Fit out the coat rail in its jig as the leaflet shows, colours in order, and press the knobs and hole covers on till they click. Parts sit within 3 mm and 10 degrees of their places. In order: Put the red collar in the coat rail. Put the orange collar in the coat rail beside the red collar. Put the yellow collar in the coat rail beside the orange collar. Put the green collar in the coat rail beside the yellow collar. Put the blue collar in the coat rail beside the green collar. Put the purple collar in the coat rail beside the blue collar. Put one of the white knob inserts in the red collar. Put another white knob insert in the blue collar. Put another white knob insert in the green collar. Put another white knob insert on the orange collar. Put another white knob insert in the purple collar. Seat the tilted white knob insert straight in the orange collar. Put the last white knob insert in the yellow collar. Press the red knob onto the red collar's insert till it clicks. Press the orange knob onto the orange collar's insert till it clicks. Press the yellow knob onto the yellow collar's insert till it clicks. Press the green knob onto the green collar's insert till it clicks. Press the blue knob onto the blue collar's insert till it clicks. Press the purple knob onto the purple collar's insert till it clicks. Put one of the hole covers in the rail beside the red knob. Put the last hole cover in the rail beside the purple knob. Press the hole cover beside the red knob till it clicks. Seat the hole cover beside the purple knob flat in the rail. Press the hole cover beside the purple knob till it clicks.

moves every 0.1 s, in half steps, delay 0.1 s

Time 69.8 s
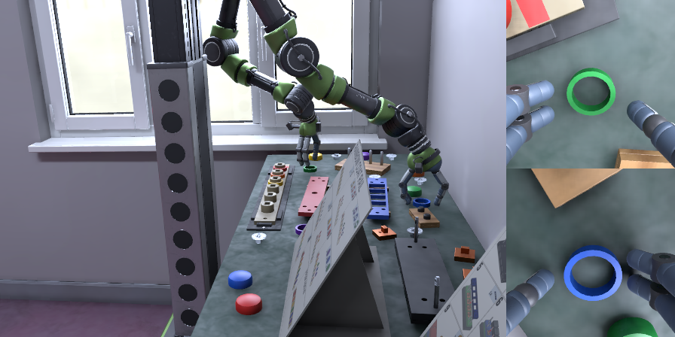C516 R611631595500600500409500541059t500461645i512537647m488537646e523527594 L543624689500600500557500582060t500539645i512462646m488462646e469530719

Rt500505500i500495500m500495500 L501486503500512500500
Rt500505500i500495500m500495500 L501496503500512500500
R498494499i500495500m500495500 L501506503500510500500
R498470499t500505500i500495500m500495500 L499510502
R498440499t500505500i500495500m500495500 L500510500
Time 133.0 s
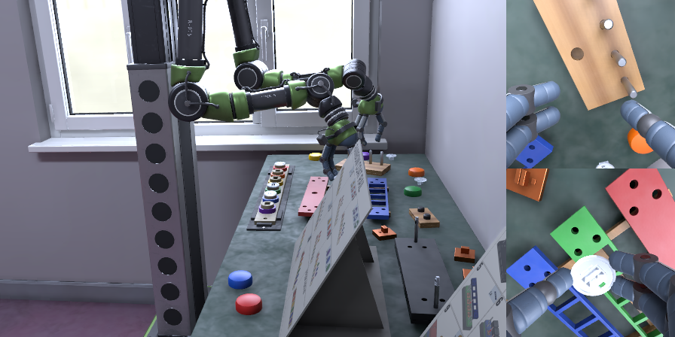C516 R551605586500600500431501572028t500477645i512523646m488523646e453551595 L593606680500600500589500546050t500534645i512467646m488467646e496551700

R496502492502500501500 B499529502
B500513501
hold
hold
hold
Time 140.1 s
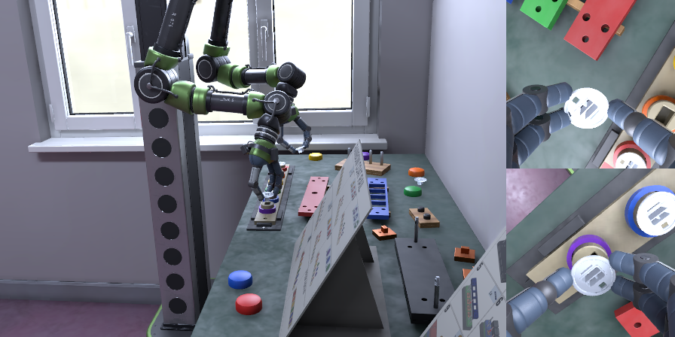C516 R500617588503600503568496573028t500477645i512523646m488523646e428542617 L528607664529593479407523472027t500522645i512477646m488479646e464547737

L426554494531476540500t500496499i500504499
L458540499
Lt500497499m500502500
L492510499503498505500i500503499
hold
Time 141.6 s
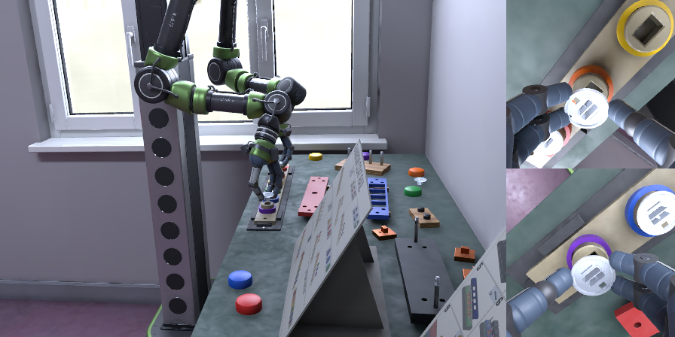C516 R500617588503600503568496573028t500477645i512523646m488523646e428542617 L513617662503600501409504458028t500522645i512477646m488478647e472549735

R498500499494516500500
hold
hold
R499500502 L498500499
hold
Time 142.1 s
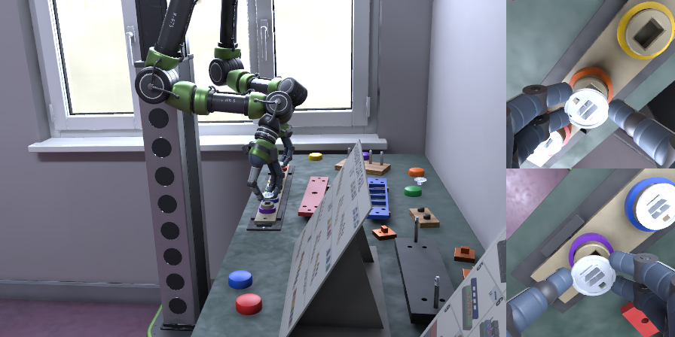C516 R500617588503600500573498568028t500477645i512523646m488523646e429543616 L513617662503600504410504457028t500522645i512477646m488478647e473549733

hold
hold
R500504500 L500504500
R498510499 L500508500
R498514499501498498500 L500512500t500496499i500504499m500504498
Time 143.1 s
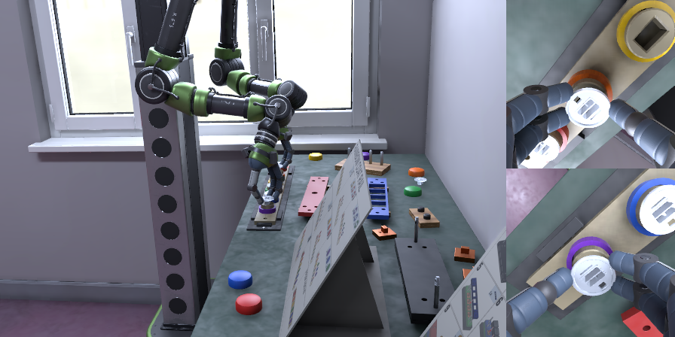C516 R500620588504600500573497569028t500477645i512523646m488523646e429543616 L513620661503600504410504457029t500523645i512477646m488477646e474549733

Lt500496499m500506499
Lt500495498m500507498
Lt500493498i500504499m500509498
Lt500491498i500506499m500510498
Lt500490497i500507498m500511497
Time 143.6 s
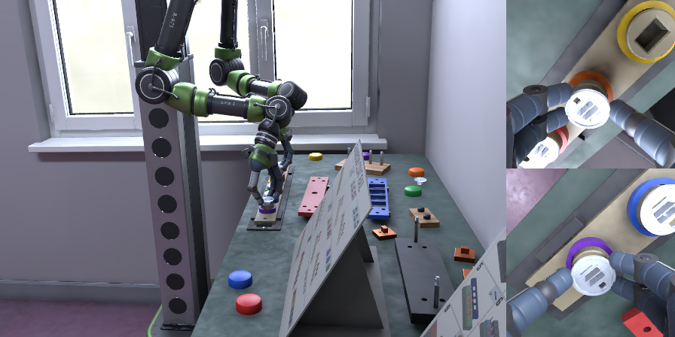C516 R500621588504600500573497569028t500477645i512523646m488523646e429543616 L513620661503600504410504457029t500522645i512477646m488476647e474549733

Lm500512497
R498502499 L499504502
R500508500t500507498m500491497 L499508502t500491498i500506499m500511497
R500512500 L499512502
R500514500 L500514500t500503501i500499501m500499500
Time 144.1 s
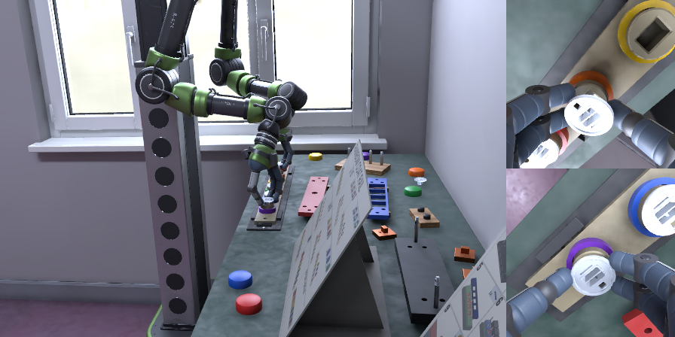C516 R500621588503600500573498569028t500477645i512523646m488523646e429543616 L513621662503600504410504457018t500517643i512481645m488483645e474549733

R500514500 L500514500m500494502
R500498500t500509498 L500500500t500508502i500495502
Lt500505502i500494503m500494502
Lt500502500i500493503m500494502
Lm500494502
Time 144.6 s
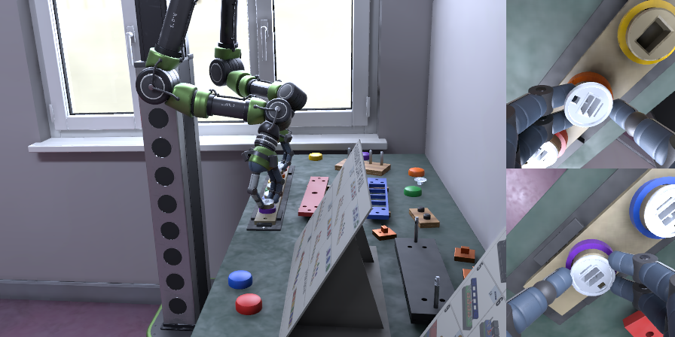C516 R500622588504600500573497569028t500477645i512523646m488523646e430543616 L513621661503600504410504457026t500523646i512481645m488481646e474549733

Lt500499500i500497501
Li500501499m500494502
Li500502499
Lm500494502
Lm500494502
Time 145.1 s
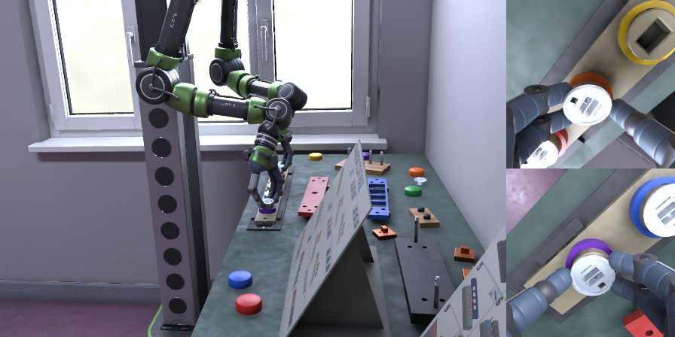C516 R500622588504600500573497569028t500477645i512523646m488523646e430543616 L513621661503600504410504457027t500523646i512478646m488480646e474550733

Rt500508498i500494499m500493498
Lm500499500
Lm500503499
Rt500507498i500495499
R499504502
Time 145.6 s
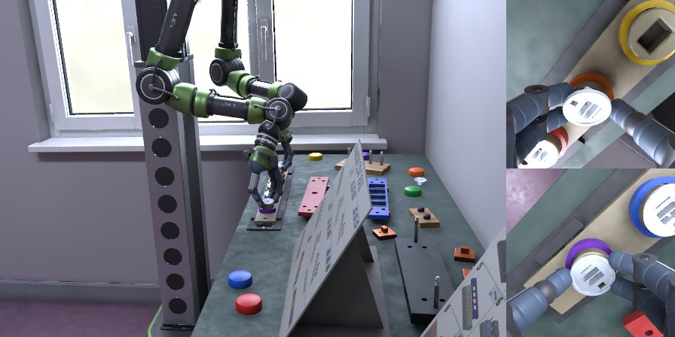C516 R500622588503600500573497569029t500477645i512523647m488523646e430543616 L513622662503600504410504457029t500523646i512478646m488476647e474550733

R499508502
R499510502500498500500m500494499 Lm500501500
hold
R498504499
hold
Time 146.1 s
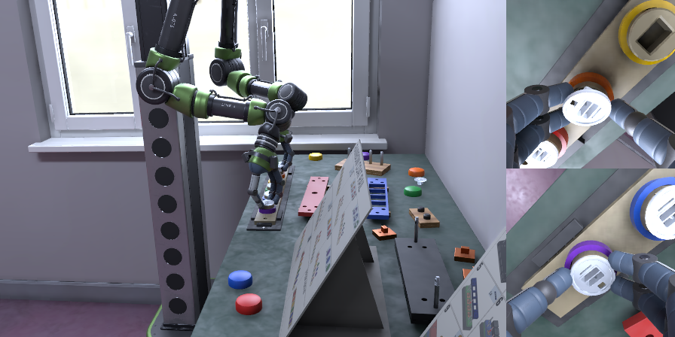C516 R500623588504600500572497569029t500477645i512523647m488523646e430543615 L513622662503600504410504457028t500523646i512478646m488478647e474550733

Rt500506498
Rt500506499i500496499
hold
Ri500495499
L501500498
L504500495
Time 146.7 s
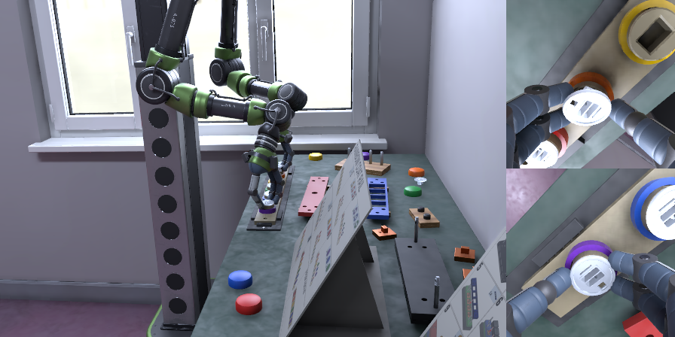C516 R500623588504600500572497569029t500477646i512523647m488523646e430543616 L513622662503600504410504457028t500523646i512478646m488478647e474550733

Rt500505498i500496499m500495498 L506500494
Rt500505499 L506500494
Rt500504499i500497499m500495499 L506500494
Rt500506499i500496499m500494499 L504500493
Rt500507498i500495499
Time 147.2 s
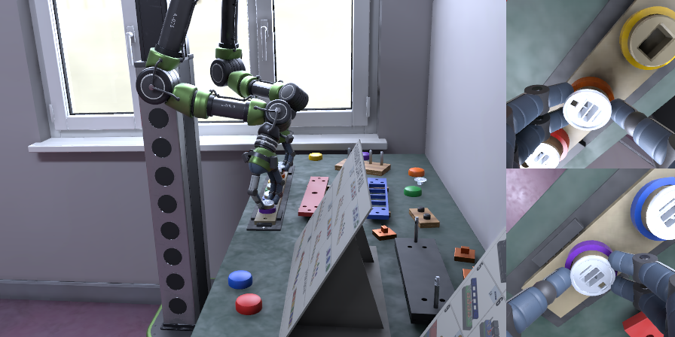C516 R500623588504600500572497569029t500477645i512523647m488523646e430543616 L514622661502600504410504457028t500523646i512478646m488478647e475550732

Rm500493498
hold
Rt500506498
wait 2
Lt500508500i500493500m500492500
Rt500508498i500494498 Lt500509500i500491500m500489499
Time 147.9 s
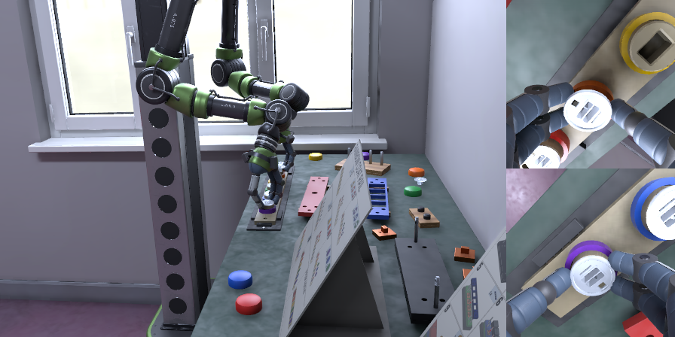C516 R500623588504600500572497569029t500477645i512523646m488523646e430543616 L514622660503600504410504457028t500523646i512478646m488478647e475550731

Rm500493498
Lm500495500
Ri500494499 Lm500499500
Rm500492498
Lm500501500
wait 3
L500498500
L500494500498500499500
L501492498496500501500
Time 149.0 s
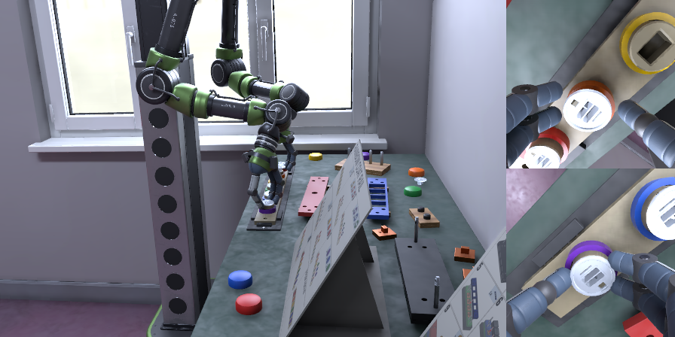C516 R500623588504600500572497569028t500477645i512523646m488523646e430543616 L514622660503600504410504457046t500532646i512469646m488469646e475550731

L501490498
L501490498496500501500
hold
Rt500507498m500493498
hold
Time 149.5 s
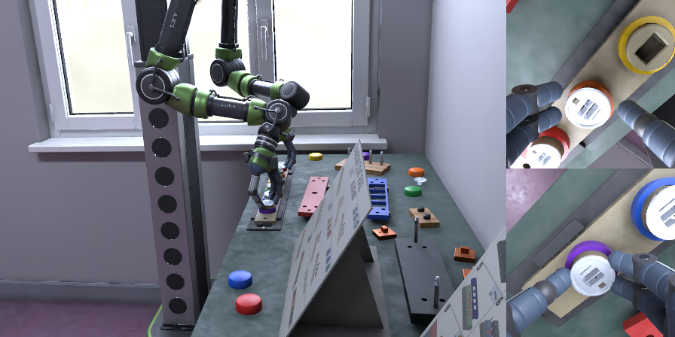C516 R500623588504600500572497569028t500477645i512523646m488523646e430543616 L514620660502600501410503457046t500532646i512469646m488469646e475550732

hold
Rt500504499i500497499m500496499 Lt500495500i500505500m500507500
Rt500501500i500499500m500499500 Lm500509500
Rt500499500i500501500m500501500 Lt500494500m500504500
Rt500497500i500503500m500503500 Lt500494500i500505500m500504500
Rt500496500i500504500m500504500 Li500505500m500503500
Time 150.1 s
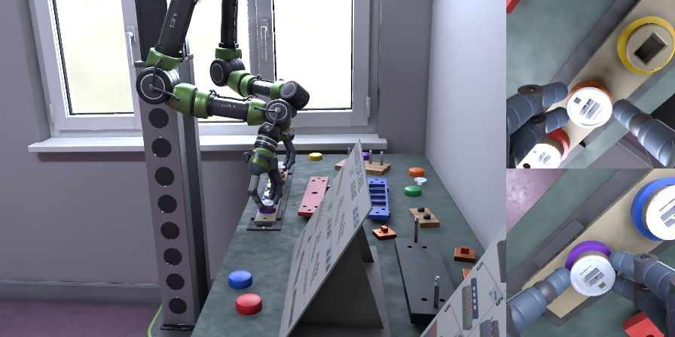C516 R500623588504600500572497569031t500476645i512524647m488524646e430543616 L514620660502600501410503457035t500526646i512473646m488475646e474550732

Rt500492500i500508500m500507500 Lt500498499i500501500m500501500
Rt500485500i500515500m500515500 Lt500495498i500503499m500504499
Rm500513500 Lt500491497i500505498m500507498
Lt500491497i500506498
Lt500491497i500506498m500508498
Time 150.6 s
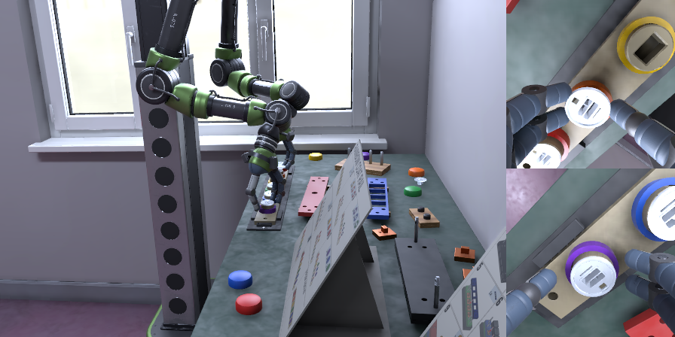C516 R500623588503600500572497569059t500461645i512538647m488538646e430543616 L514620660502600501410503457030t500523645i512476646m488476646e474550732

Lt500490497i500507498m500509497
Li500508498
Lm500510497
hold
Lt500496499i500504500m500504500
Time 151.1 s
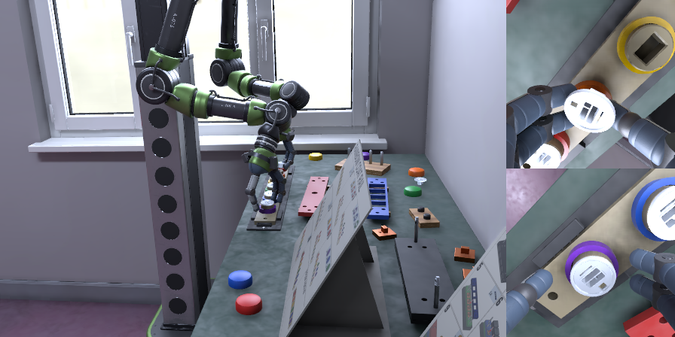C516 R500623588503600500572497569063t500459645i512540647m488540646e430543616 L514620660502600501410503457015t500515642i512482644m488484644e474550732

Lt500501501i500501501m500500501
R500492500 L499496502t500504502i500499501m500497502
R500474500 L499488502t500506502i500498501m500496502
R509444492499492504500 L499480504500502500500t500505502i500497501
R529410478499476510500 L496472507500508500500t500504501m500497501
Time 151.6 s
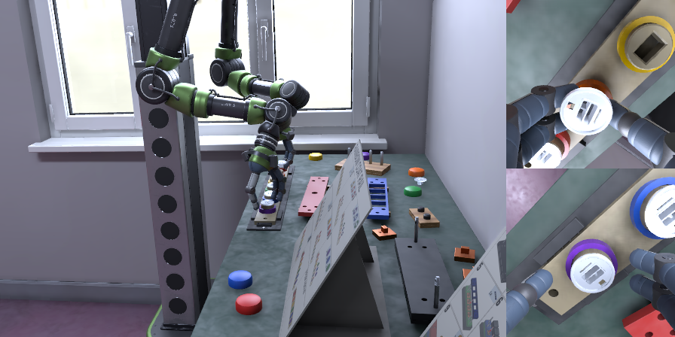C516 R500621588503600500572498569063t500459645i512540647m488540646e429543616 L514619660502600501410503457017t500517644i512483645m488483646e474550732

R551392454496452524500 L494474511501512498500i500497501
R574396426491430539500 L492486516501516498500t500502500m500498500
R584408402488420553500 L492500516501514498500
R582416382485420563500 L494510511t500502500
R565418370483434564500 L498512506t500501501i500499500m500499500
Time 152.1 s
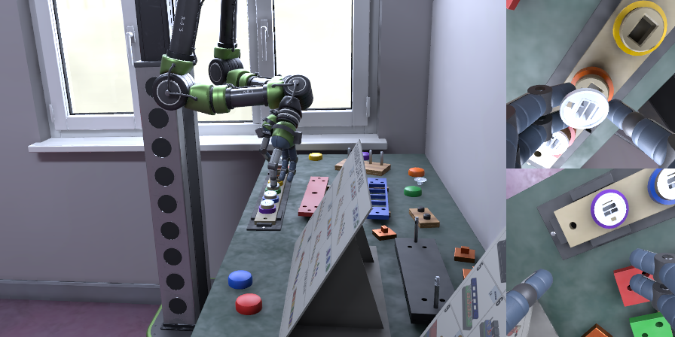C516 R511603576484598494541512591063t500459645i512540647m488540646e441547614 L513616662503600501407504465024t500521644i512480646m488480646e473549733

R539420359480452559500 Lt500501501
R504426356479474550500
R469434354478494539500
R433448361477512524500 Lt500501500i500499500m500499500
R497498501500500500500
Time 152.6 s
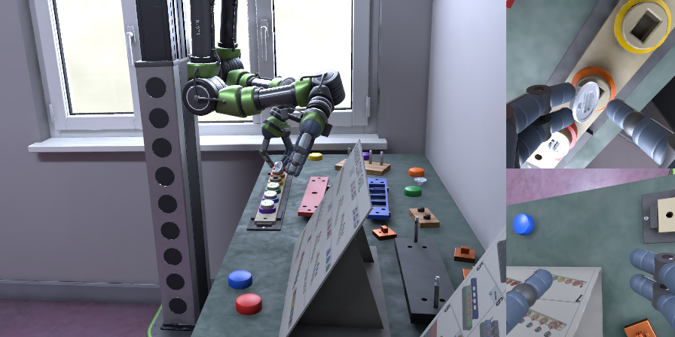C516 R515588549454586476510532594063t500459645i512540647m488540646e461551611 L513617662503600501406504466026t500522645i512479646m488480646e473549733

hold
hold
hold
hold
R499502502
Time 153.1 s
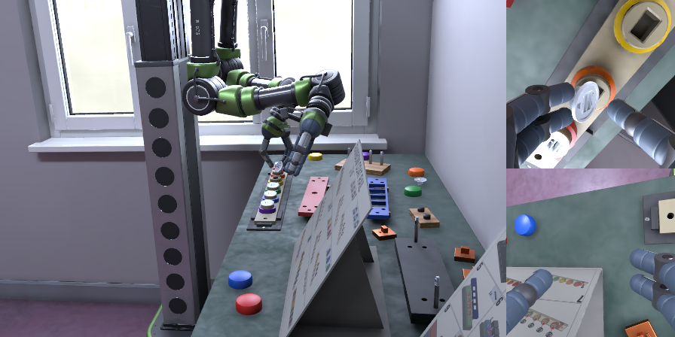C516 R516589551456587477510531595063t500459645i512540647m488540646e462551611 L513617663503600501406504466027t500523645i512478646m488479646e473549733

Lt500501500i500499500m500498500
R504500514500504487500 Lt500510500i500490500m500490500
R515500537499508470500 Lt500511500i500489500m500489500
R525512570500518445500
R534536600502530420500 Li500495500
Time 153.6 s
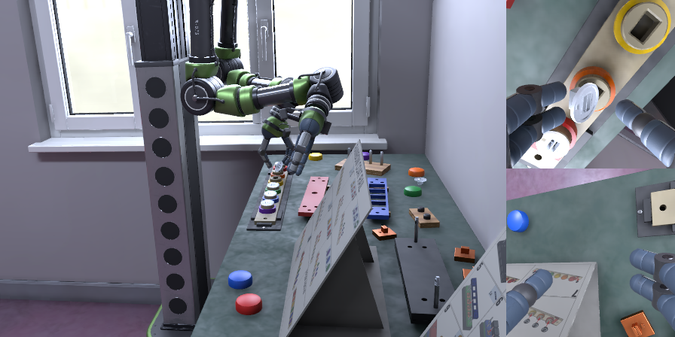C516 R517590554463590478515529594063t500459645i512540647m488540646e460551611 L513617662503600501406504466044t500531646i512470647m488470646e473549733

R532552623506544407500 Lt500502500
R525558633512556401500
R511550635520566403500 L497488501
R498542632531574409500 L499472502
R484530630540582420500 L512450508500478500500
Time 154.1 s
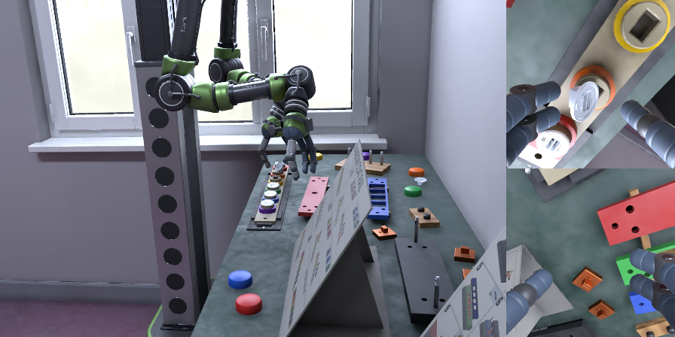C516 R524599578517598485555503583063t500459645i512540647m488540646e442548613 L513617663503600501406504466050t500534645i512467647m488468646e473549733

R472520628550588433500 L531430521500444500500
R462510631562592449500 L554428539499412502500
R455504635572592463500 L574440557499394502500
R456496642582588477500 L591460567497386501500
R463490648591584486500 L600476574498386499500
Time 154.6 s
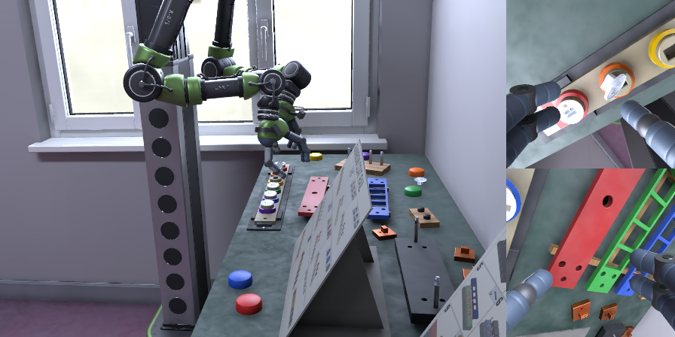C516 R520603604550587497583453532063t500459645i512540647m488540646e422539606 L522605669501600502430502428050t500534645i512467647m488468646e467548734

R482484654598578491500 L605488576498384499500
R502480657602572492500 L605494578500384500500
R532474650603568488500 L607500578500384500500
R561470637604568480500 L607502578501384498500
R579488611598568478500 L605506578499386497500
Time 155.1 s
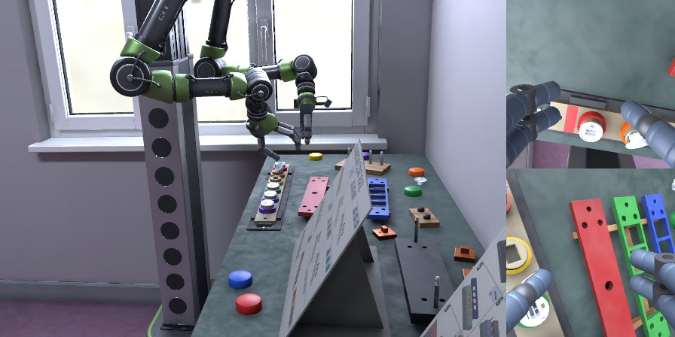C516 R519599634562576521575451456063t500459645i512540647m488540646e415534598 L542603683499600501501501400050t500534645i512467647m488468646e460547726

R587516580589568479500 L603508575499388496500
R571546545568558485500 L590512566499402496500
R549562517544542489500 L569516551501420496500
R525556502 L545516534501446498500
R509538497 L526512517
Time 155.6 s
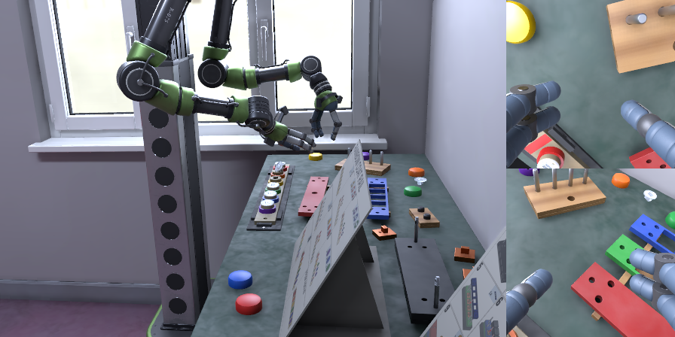C516 R533604647579555526545476414063t500459645i512540647m488540646e420537593 L559605696499600499564500423050t500534645i512467647m488468646e463549720

R503518499
hold
hold
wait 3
R500500500
hold
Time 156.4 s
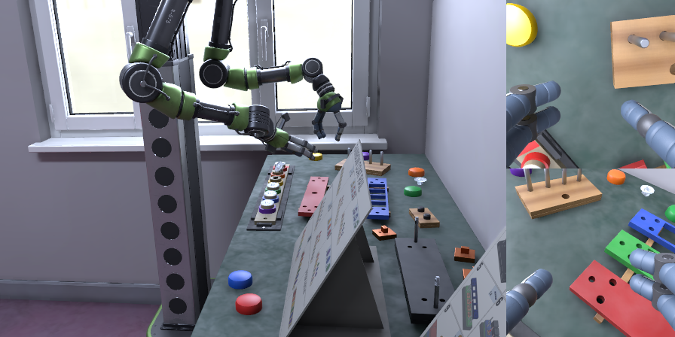C516 R534607647580554525543478412063t500459645i512540647m488540646e422538594 L562606697500600500570500429050t500534645i512467647m488468646e464549720

hold
B499500500
B490503500
B476507499
R495498503500500500500 B461511498
L487494506 B452514498
B448516498
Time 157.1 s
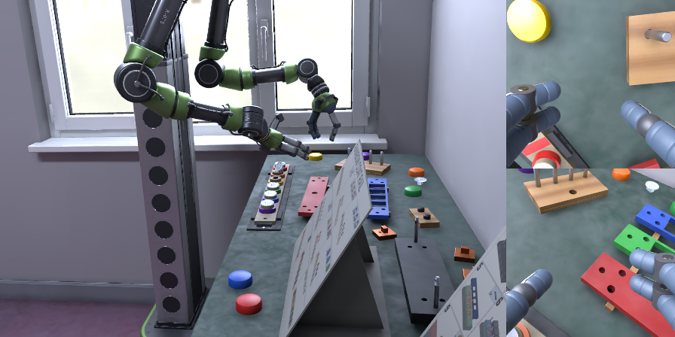C516 R527608650580554525542478412063t500459645i512540647m488540646e413538597 L555606700499600500570500428050t500534645i512467647m488468646e455549724

B452514498
B462511498
B477507499
hold
hold
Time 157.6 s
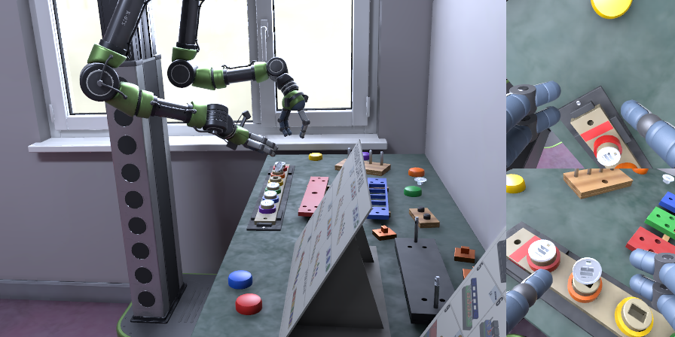C516 R504607661581554524542477412063t500459645i512540647m488540646e392538608 L532605711501600499569499428050t500534645i512467647m488468646e435549734

hold
R498500499
hold
hold
hold
